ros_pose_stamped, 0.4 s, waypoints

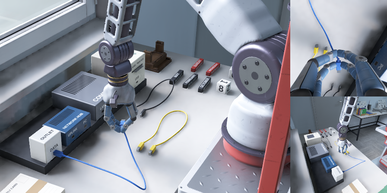R 658 -152 824, -7 2 -100, 93 37 -6, 0, tips 18 -7 144, 18 2 142, -18 11 145, -18 -12 145. Base. Camera 20 898 1661, 40 -76 -51, -88 -48 2
pose: {position: {x: 0.6577, y: -0.1525, z: 0.8238}, orientation: {x: -0.560, y: -0.828, z: 0.012, w: 0.036}}
gripper: {position: 0.0000}
thumb: {thumb_x: 0.0184, thumb_y: -0.0069, thumb_z: 0.1438}
index: {index_x: 0.0184, index_y: 0.0019, index_z: 0.1423}
middle: {middle_x: -0.0184, middle_y: 0.0110, middle_z: 0.1451}
ring: {ring_x: -0.0184, ring_y: -0.0123, ring_z: 0.1453}
base: {forward: 0.0000, left: 0.0000, turn_left: 0.000}

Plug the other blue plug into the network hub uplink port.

pose: {position: {x: 0.6762, y: -0.1205, z: 0.8171}, orientation: {x: -0.350, y: -0.936, z: 0.003, w: 0.025}}
thumb: {thumb_x: 0.0184, thumb_y: 0.0207, thumb_z: 0.1241}
index: {index_x: 0.0184, index_y: -0.0342, index_z: 0.1123}
middle: {middle_x: -0.0184, middle_y: -0.0336, middle_z: 0.1108}
ring: {ring_x: -0.0184, ring_y: 0.0329, ring_z: 0.1109}
base: {forward: 0.0001, left: -0.0002, turn_left: 0.000}
